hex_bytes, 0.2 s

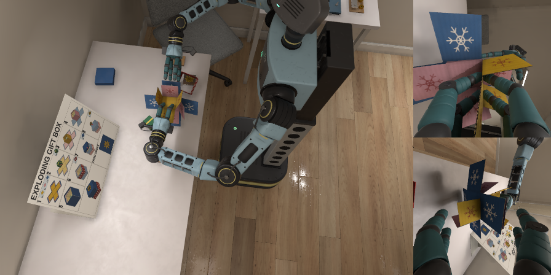R -119 1128 718, -9 50 -86, -5 -86 -50, 112, tips 19 -66 131, 19 66 131, -19 65 131, -19 -66 131. L -136 1165 599, 20 15 97, 2 -99 15, 0, tips 19 7 129, 19 -5 128, -19 -5 130, -19 7 130. Base. Camera 2118, 2 93 37, 100 -2 0

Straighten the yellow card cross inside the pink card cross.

7FE7FE83F800800800000800800800800800800800800800800800800800800800800800800FFF800800800800800800800800800800800800800800800
